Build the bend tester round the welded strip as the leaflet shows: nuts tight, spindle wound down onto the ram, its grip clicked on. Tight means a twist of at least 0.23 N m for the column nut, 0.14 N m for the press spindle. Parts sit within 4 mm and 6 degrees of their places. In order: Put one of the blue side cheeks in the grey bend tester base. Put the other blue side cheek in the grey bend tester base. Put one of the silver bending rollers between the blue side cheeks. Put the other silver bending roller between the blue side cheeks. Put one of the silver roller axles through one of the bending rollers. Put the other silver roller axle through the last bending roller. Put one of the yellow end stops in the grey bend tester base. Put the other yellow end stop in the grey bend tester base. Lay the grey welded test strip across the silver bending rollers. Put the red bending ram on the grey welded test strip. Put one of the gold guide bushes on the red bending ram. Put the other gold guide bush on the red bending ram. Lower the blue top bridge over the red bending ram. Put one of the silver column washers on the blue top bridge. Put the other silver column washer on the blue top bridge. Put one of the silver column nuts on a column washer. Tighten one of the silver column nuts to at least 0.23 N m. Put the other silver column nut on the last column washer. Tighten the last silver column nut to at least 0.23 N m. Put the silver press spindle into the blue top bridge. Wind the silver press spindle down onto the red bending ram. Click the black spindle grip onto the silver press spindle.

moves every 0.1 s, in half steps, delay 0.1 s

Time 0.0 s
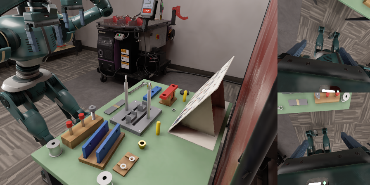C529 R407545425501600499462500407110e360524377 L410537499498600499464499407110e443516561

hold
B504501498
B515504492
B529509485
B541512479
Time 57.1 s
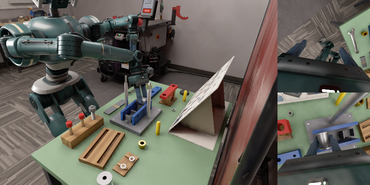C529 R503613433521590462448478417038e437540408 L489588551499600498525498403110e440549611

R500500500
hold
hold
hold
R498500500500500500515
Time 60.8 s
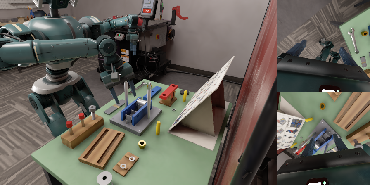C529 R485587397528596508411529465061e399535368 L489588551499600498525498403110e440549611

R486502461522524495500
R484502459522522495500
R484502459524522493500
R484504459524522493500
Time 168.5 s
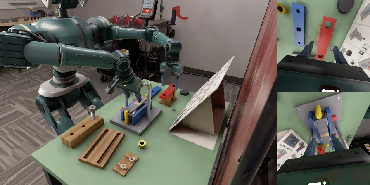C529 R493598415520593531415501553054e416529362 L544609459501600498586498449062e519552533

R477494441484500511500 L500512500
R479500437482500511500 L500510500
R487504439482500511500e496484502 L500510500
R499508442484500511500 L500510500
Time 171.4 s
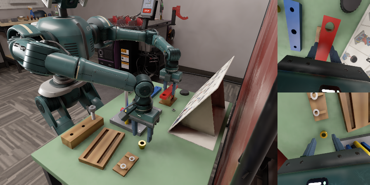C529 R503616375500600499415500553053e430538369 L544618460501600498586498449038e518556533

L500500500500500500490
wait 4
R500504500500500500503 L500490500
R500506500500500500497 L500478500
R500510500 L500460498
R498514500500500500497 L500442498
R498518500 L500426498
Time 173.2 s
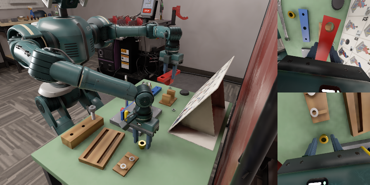C529 R503626375499600499415500553045e432544370 L540591456501600498574498433038e519544530

R498502500500500500503 L475472483498534500500
R498500498 L475472483500534500500
L475470483500532500500
R500500500500500500496 L475470483500532500500
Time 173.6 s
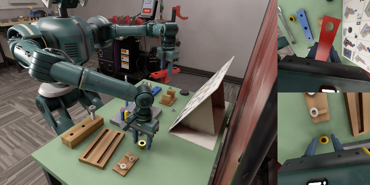C529 R503626375499600499415500553048e432544370 L534586452500600498554499416038e519543527

L475472483500534500500e499484484
Re502492504 L475472483500534500500
L475472483500532500500
L475472481500532500500e499484480
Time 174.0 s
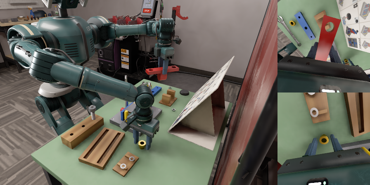C529 R503627375499600499415500553044e432543371 L527582447499600498530499405038e519541523

L475472479500534500500
R498500500 L471476479500534500500
L469480477500534500500
L467480471500532500500
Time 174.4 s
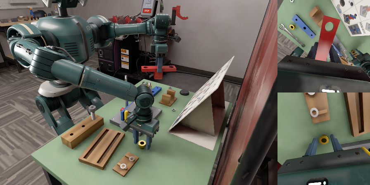C529 R503626375499600499415499553044e433542371 L521577443499600499505499400038e519538519

L463484470500532500500
L460488466500534500500e493482468
L458490464500534500500e491472468
L458490464500532500500
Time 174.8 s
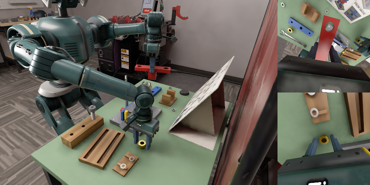C529 R503626375499600499415500553044e432543371 L512576435498600499478499402038e517535511

L458490462498532500500
L458494460500532500500
L458496460500528500500
L464498464500518500500
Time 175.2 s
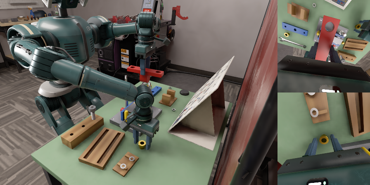C529 R503626375499600499415500553044e432542371 L502576427498600500455499411038e515534501

L472500467500508500500
L481500475
L487500483
L492498490498500500500
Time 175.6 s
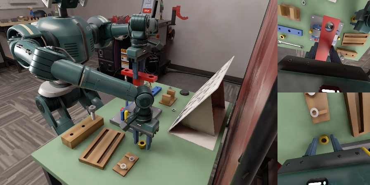C529 R503626375499600499415500553044e432542371 L496577420498600500450499414038e513535495

hold
L498492498
hold
hold
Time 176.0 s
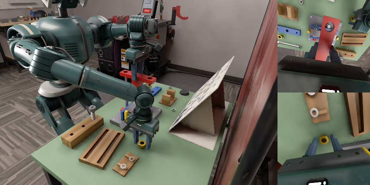C529 R503626375499600499415500553044e432542371 L495578419498600499450498414038e512535495

hold
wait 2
R498498500 L496492502
hold
hold
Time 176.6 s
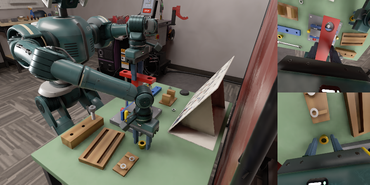C529 R503626375499600499415500553044e432542371 L495578419498600499450498414038e512535495

hold
L500498502
L498504502
L498510502502502498500
L498516502
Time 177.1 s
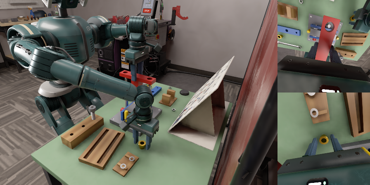C529 R503626375499600499415500553044e432542371 L495579419498600499450498414038e513536495

L498522500
L500524500e502510504
L500524502
L500526502
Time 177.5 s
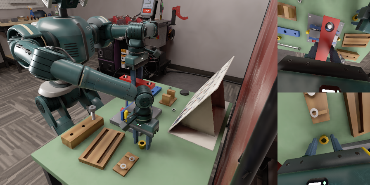C529 R503626375499600499415500553044e432542371 L495586419499600500449499414038e513539495

L500526500
L498524500
L498520500
L498516500
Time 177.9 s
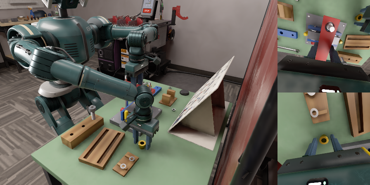C529 R503626375499600499415500553044e432542371 L495593419499600500449499414038e513542495

L500508500
L498504500
L498500500
hold
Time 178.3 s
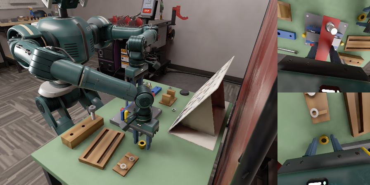C529 R503626375499600499415500553044e432542371 L495597419499600500449499414038e514544495

hold
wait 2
L500496500
L502500500
L502500502
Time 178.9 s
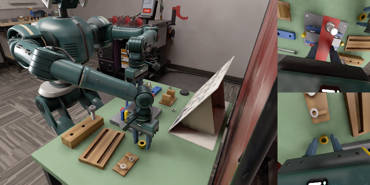C529 R503626375499600499415500553044e432542371 L495598419499600500449499414038e514544495

L500496502
L500494500
L500494500
hold
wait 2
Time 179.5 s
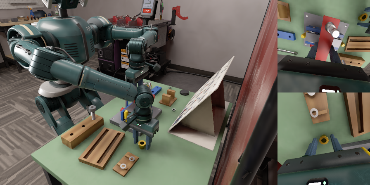C529 R503626375499600499415500553044e432542371 L495598419499600500449499414038e514545496

L500496500
L500498500
L498500500
L498500500
hold
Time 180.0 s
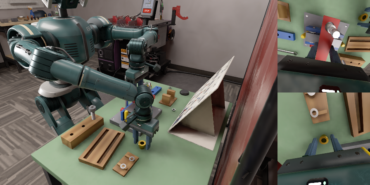C529 R503626375499600499415500553044e432542371 L495599419499600500449499414038e514545495

L498502500
hold
hold
hold
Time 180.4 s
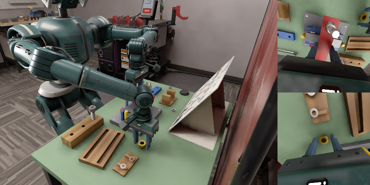C529 R503626375499600499415500553044e432542371 L495599419499600500449499414038e514545495

L498500500
L498504500500500500514
R500498500 L498504500500500500505
hold
hold
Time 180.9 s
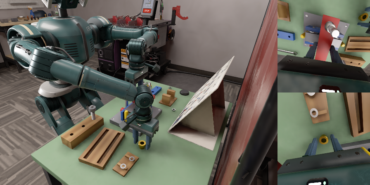C529 R503626375499600499415500553044e432542371 L495599419499600500449499414051e513545495

hold
hold
hold
hold
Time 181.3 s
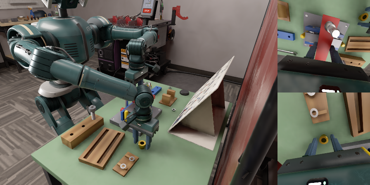C529 R503626375499600499415500553044e432542371 L495599419499600500449499414043e514545495

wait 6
L502500500
hold
hold
hold
L500500500500500500509
hold
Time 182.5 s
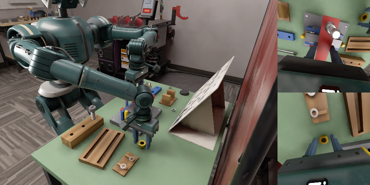C529 R503626375499600499415500553044e432542371 L495599419499600500449499414046e514545495

hold
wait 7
R500500500500500500460
R500500500500500500460
R500500500500500500460
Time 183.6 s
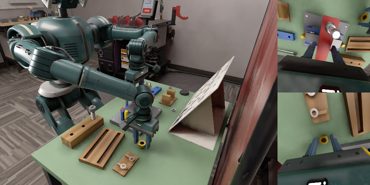C529 R503626375499600499415500553034e432542371 L495599419499600500449499414052e514545495

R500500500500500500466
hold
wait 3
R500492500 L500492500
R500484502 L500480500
